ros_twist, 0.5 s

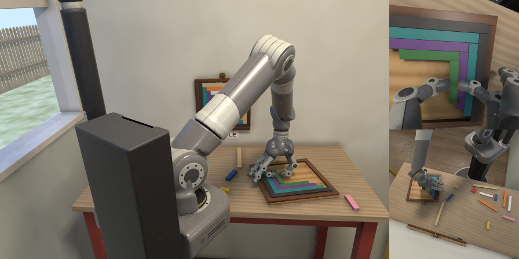R 598 -10 880, -15 -5 -99, -73 68 8, 12, tips 0 -20 158, 30 105 171, 0 16 160, -30 109 170. Base. Camera -383 -481 1573, 66 63 -40, 67 -74 -6

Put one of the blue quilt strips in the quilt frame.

twist: {linear: {x: 0.000, y: 0.000, z: 0.000}, angular: {x: 0.00, y: 0.00, z: 0.00}}
gripper: {position: 0.021}
thumb: {thumb_x: 0.000, thumb_y: -0.006, thumb_z: 0.000}
index: {index_x: 0.000, index_y: 0.032, index_z: -0.023}
middle: {middle_x: 0.000, middle_y: 0.009, middle_z: 0.000}
ring: {ring_x: 0.000, ring_y: 0.023, ring_z: -0.019}
cmd_vel: {linear: {x: 0.000, y: 0.000}, angular: {z: 0.000}}
